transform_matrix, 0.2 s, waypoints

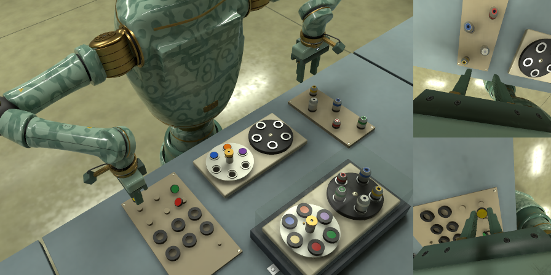R 325 -372 920, 1 0 -100, -100 0 -1, 24. L 316 261 985, -1 0 -100, 0 -100 0, 47. Camera 936 -494 1764, -58 34 -74, 58 81 -8
right matrix: -0.001 -1.000 0.007 0.325 -1.000 0.001 0.000 -0.372 0.000 -0.007 -1.000 0.920; gripper: 0.024
left matrix: 1.000 -0.001 -0.005 0.316 -0.001 -1.000 0.001 0.261 -0.005 -0.001 -1.000 0.985; gripper: 0.047

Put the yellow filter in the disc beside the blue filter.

right matrix: 0.001 -1.000 0.003 0.331 -1.000 -0.001 0.003 -0.342 -0.003 -0.003 -1.000 0.941; gripper: 0.020
left matrix: 1.000 0.007 -0.003 0.317 0.007 -1.000 -0.003 0.260 -0.003 0.003 -1.000 0.985
